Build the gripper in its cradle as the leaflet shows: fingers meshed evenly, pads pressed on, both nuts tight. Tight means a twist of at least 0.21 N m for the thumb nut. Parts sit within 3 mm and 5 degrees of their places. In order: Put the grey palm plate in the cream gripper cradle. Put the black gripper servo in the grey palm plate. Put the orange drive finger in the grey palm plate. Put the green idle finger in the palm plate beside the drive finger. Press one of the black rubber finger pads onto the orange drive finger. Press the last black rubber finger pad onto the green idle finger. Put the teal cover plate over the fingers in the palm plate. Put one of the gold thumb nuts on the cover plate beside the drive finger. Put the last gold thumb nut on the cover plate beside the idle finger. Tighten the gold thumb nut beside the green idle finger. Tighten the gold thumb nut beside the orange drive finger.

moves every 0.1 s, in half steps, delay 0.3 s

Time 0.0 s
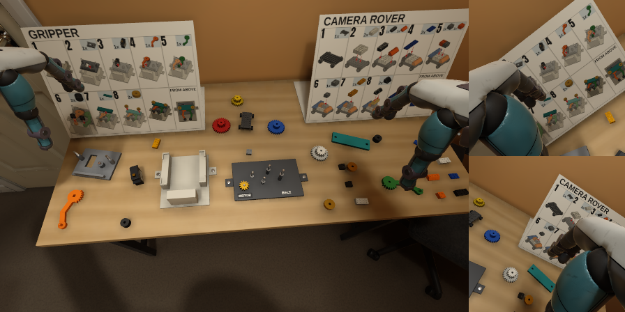C561 R573585306500600500503500600119t521486652i530630654m506630655e618525174 L416588325500600499497499400119t522514652i530370654m506370654e323582248

hold
Ri499500500m500498500
Ri497500500m500476498
Ri494500500m501446482
Ri493500499m502434454
Rm502454449
Rm502481465
Rm501495486
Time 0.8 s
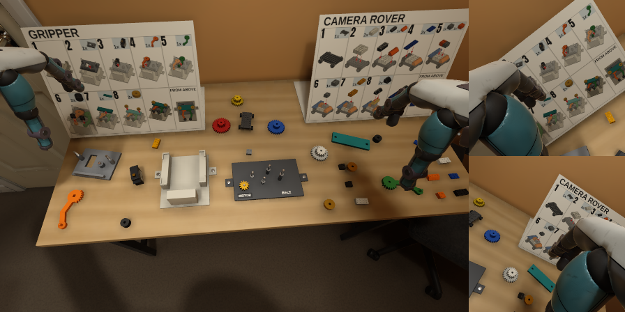C561 R573585306500600500503500600108t521486652i527630653m506601650e618525174 L416588325500600499497499400119t522514652i530370654m506370654e323582248

Rm500498492
Ri499499500m500500494
R492504500500496500500t500503501i499496500m500500496 L497508497t500497501i500503501m500504500
R480510502500492500500t500507501i500494500 L492518494502502499500t500493501i500507501m500507500
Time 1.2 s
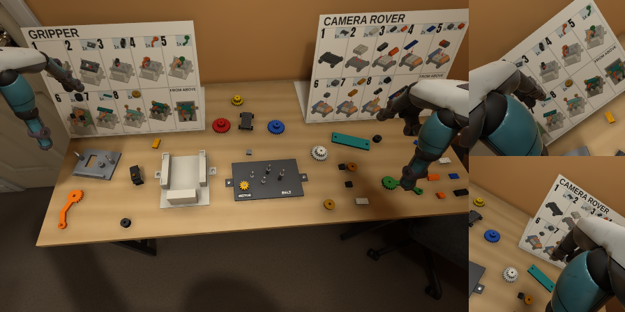C561 R573585305500600500503500600084t521486652i522626654m508555600e618525174 L416588325500600499497499400119t522514652i530370654m506370654e323582248

R458520505500484500500t500510501i500494499 L481538487506504500500t500490501i500510501m500510500
R433530506500474500500t500510501i500493499 L470562478508504500500t500490500i500510500m500510500
R410542507500466500500t500510500i500492499 L459584471510506499500t499490500i500509500m500511500
R396548509500460500500t500510500i500491500 L454596466510508499500t499490500i500510500m500511500e433538412
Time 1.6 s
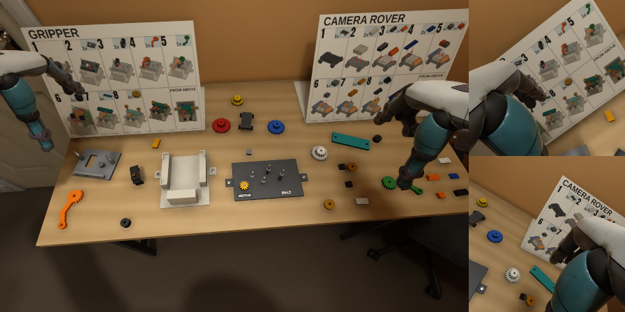C561 R571586306500600500500500600077t522490653i521619656m508554593e618525174 L415590324500600500497500400116t522510653i530374655m506374654e321583247

R392552511501458502500t500510500i500494500 L453598464510508499500t500489500i500510500m500511500e432530404
R392552511499458503500t500509499i500495499 L456596466512508498500t500489500i500510500m500511500e440526403
R394552510499458503500t500504500i500496498 L466588471510506497500t500489500i500510500m500511500e453522416
R396550509501460502500t500503500i500498498 L474576479506504498500t500490500i500511500m500511500e465512435
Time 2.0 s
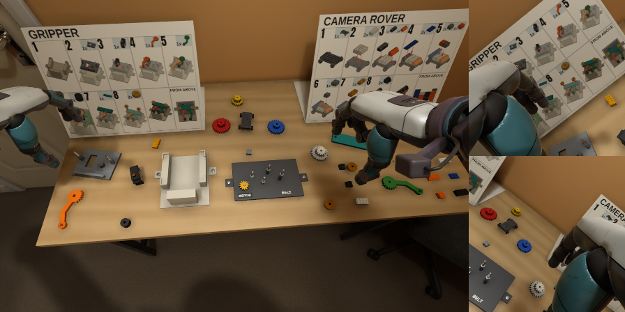C561 R553594307501600500477500597058t522503653i521608655m508554593e616524183 L407606319500600507492507401089t521497653i530388655m506388654e310591233

R406546508501464502500t500502499i500499500 L484562488504504499500t500490500i500511500m500510500e481510458
R421538508501468502500t500505500i500496500m500500499 L492546496t500491500i500506500m500505500
R439530506501476504500t500500499i500500499m501500500 L499530498t500492500i500505500m500505500
R458522505501482504500t500501499i500501500m501500500 Lt500498500i500504500m500504500
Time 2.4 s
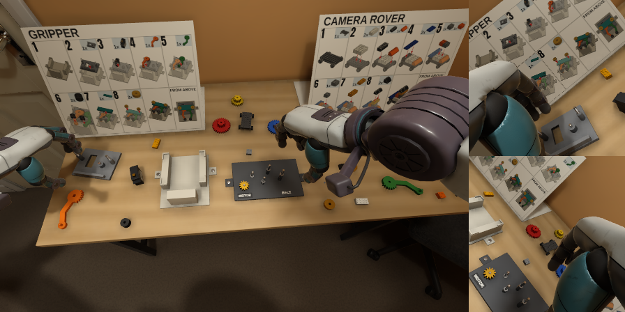C561 R533603309501600500451501587047t522511653i521602653m508554593e611523199 L400623313501599513488513402065t521485653i530399655m506400654e301595216

R475512501499490503500t499499498i500502499m500500501 Lt500502500i500502500m499500500
R490504501499496503500t498500499i500501500m499500500 Lt501494499i500506499m500502499
Lt500499500i500501500m500501500
Lt500497500i500503500
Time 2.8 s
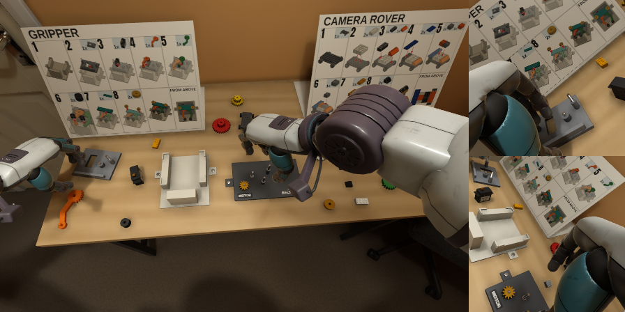C561 R517611310501600500433500574044t522513652i521602652m509554593e607525210 L399632312502599515487515402044t521474653i530410655m506410654e299597213

Lt500501500i500498500
R500500500
hold
hold
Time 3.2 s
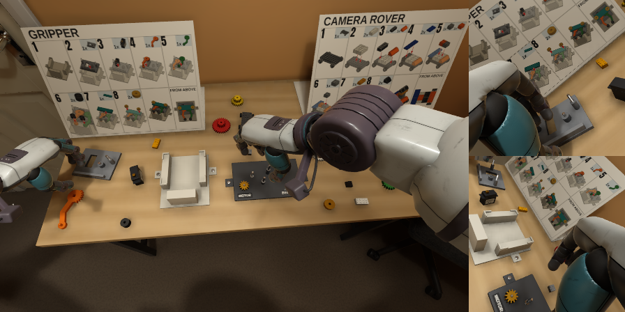C561 R515612310500600500432500573045t520513651i521603652m508554593e607526211 L399631312502599515487515402041t521473653i530413655m506411654e299597213

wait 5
L500510508t500499500i500502500m500502500
L500522515t500496500i500505500m500505500
L502534520m500505500
L501538523t500496500i500505500m500505500
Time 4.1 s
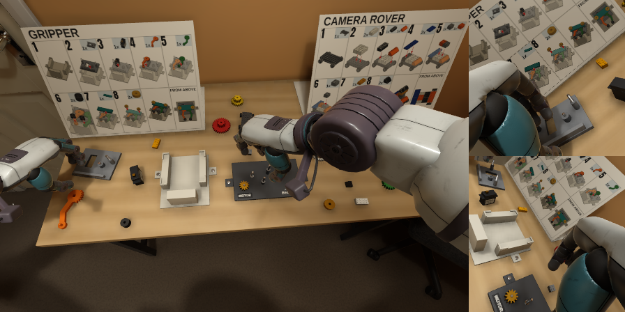C561 R515612310500600500432500573045t520513651i521603652m508554593e607526211 L399631312502599515487515402041t521473653i530411654m506411654e299597213

L501538516t500497500i500505500m500505500
L501532510t500497500i500505500m500505500
L502524506t500497500i500505500m500505500
L501518502t500497500i500505500m500505500
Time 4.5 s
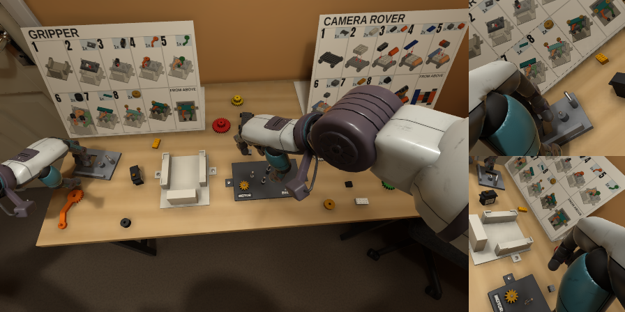C561 R515612310500600500432500573045t520513651i521603652m508554593e607526211 L399638316502599514487514402032t522469653i530416655m506416654e301600215

Lt500497500i500505500m500505500
Lt499496500i500505500m500505500
Lt499496500i500505500m500505500
L500500500t500496500i500505500m500505500
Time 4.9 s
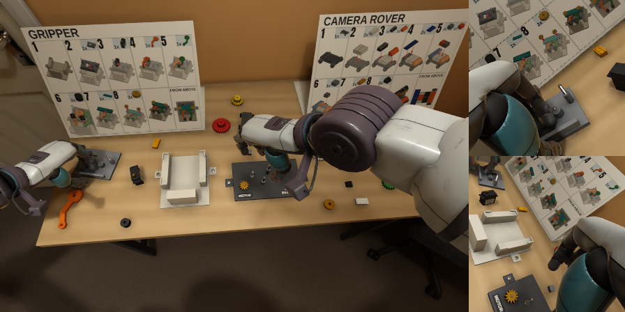C561 R515612310500600500432500573045t520513651i521603652m508554593e607526211 L399643318502599515487515402022t522466653i530423655m506423655e301602215

Lt500496500i500505500m500505500
Lt500496500i500506500m500505500
Lt500496500i500505500m500505500
Lt500496500
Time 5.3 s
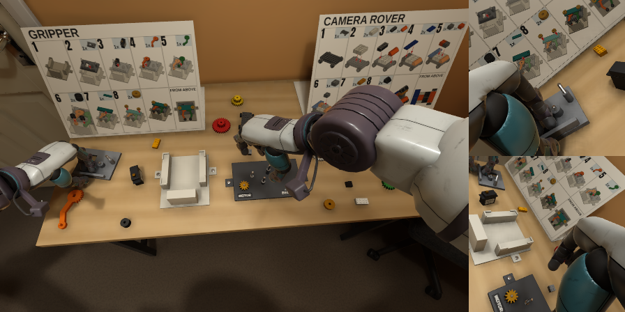C561 R515612310500600500432500573045t520513651i521603652m508554593e607526211 L399644318502599515487515402013t521462653i530428655m506428655e301602215

Lt501488497i500508497m500504498
Lt503475490i499516492m501507495
Lt504465484i499523488m501511493
Lt504467485
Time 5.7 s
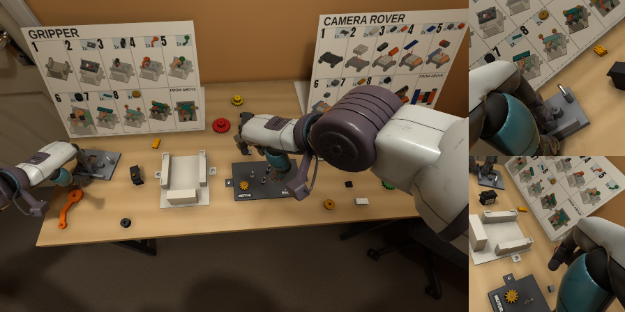C561 R515612310500600500432500573045t520513651i521603652m508554593e607526211 L399644318502599515487515402004t521458654i530434655m506434655e301602215

L500496500t504467485i500524489m501512494
L500484500t504467486
L500466500
L502436499e501476510
